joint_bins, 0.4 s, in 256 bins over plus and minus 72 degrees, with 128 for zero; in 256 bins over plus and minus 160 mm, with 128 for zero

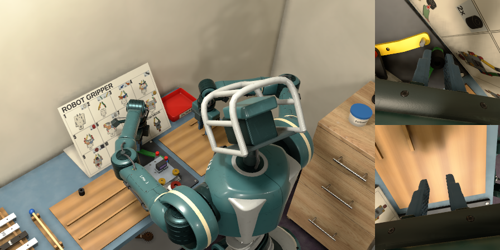R joints 81 54 -83 112 -95 91 -33, 423 -228 108, 0 0 -100, -100 0 0, 28. L joints 79 -2 -88 44 -100 84 -95, 572 -9 41, 0 0 -100, 62 -79 0, 21. Torso joints 384. Base. Camera -429 694 1386, 51 -49 -71, -67 -74 3

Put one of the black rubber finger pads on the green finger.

128 128 128 128 128 128 128 65 128 128 128 128 128 128 128 81 128 128 128 128
